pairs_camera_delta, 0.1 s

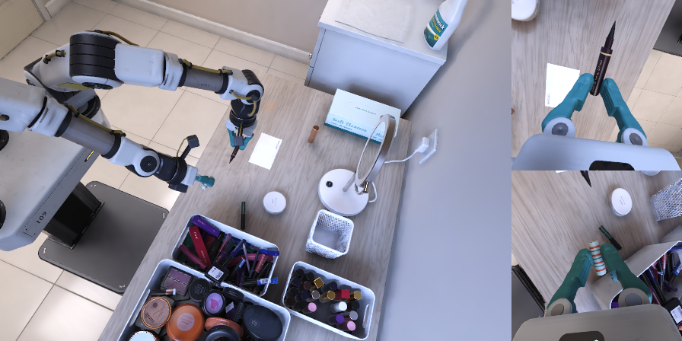R -131 27 821, 62 26 74, 72 18 -67, 10. L -49 -77 880, -15 62 77, -93 -35 10, 9. Camera 1640, 7 -47 -88

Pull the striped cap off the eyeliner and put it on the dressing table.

R: position x=+3 y=-5 z=+24 rotation rx=+5.1 ry=-1.6 rz=+9.2 grip=-10 | L: position x=+30 y=-16 z=+33 rotation rx=+0.0 ry=+0.4 rz=-0.3 grip=-9
